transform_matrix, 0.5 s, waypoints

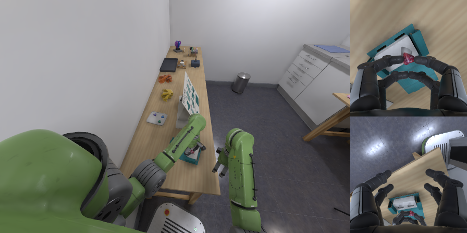R 419 -94 97, 0 0 -100, -98 18 0, 72, tips 18 -44 146, 18 44 146, -18 44 147, -18 -44 147. L 450 89 57, -10 1 -100, -87 48 9, 18, tips 18 17 131, 18 -17 131, -18 -6 130, -18 7 130. Base. Head 24 47. Camera 105 32 736, 62 28 -73, 41 -91 0
right matrix: -0.182 -0.983 0.001 0.419 -0.983 0.182 -0.002 -0.094 0.002 -0.001 -1.000 0.097; gripper: 0.072; thumb: 0.018 -0.044 0.146; index: 0.018 0.044 0.146; middle: -0.018 0.044 0.147; ring: -0.018 -0.044 0.147
left matrix: -0.483 -0.870 -0.097 0.450 -0.875 0.485 0.006 0.089 0.042 0.088 -0.995 0.057; gripper: 0.018; thumb: 0.018 0.017 0.131; index: 0.018 -0.017 0.131; middle: -0.018 -0.006 0.130; ring: -0.018 0.007 0.130
base: 0.000 0.000 0.000
head: 0.424 0.824

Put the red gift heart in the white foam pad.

right matrix: -0.182 -0.983 0.001 0.419 -0.983 0.182 -0.002 -0.094 0.002 -0.002 -1.000 0.097; index: 0.018 0.045 0.146; middle: -0.018 0.045 0.147; ring: -0.018 -0.045 0.147
left matrix: -0.480 -0.872 -0.092 0.451 -0.876 0.482 0.000 0.087 0.044 0.081 -0.996 0.050; gripper: 0.003; thumb: 0.018 0.014 0.129; index: 0.018 -0.012 0.129; middle: -0.018 -0.003 0.128; ring: -0.018 0.004 0.129
